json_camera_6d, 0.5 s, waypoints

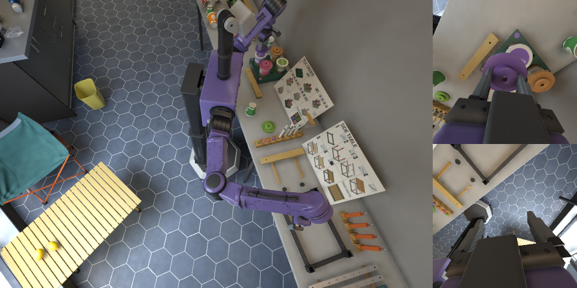R 299 276 788, 0 41 91, -17 90 -40, 94. L 336 -712 1448, 0 42 91, 66 -68 31, 54. Base. Camera 1264, 0 -41 -91
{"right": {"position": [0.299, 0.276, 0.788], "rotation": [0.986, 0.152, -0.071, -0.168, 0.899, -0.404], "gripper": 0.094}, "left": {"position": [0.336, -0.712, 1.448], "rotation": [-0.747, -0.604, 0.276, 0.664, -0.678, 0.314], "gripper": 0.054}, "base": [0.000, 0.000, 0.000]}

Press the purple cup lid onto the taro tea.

{"right": {"position": [0.298, 0.276, 0.788], "rotation": [0.986, 0.152, -0.071, -0.168, 0.899, -0.404], "gripper": 0.094}, "left": {"position": [0.350, -0.724, 1.520], "rotation": [-0.748, -0.604, 0.276, 0.664, -0.683, 0.305], "gripper": 0.044}, "base": [0.000, 0.000, 0.000]}
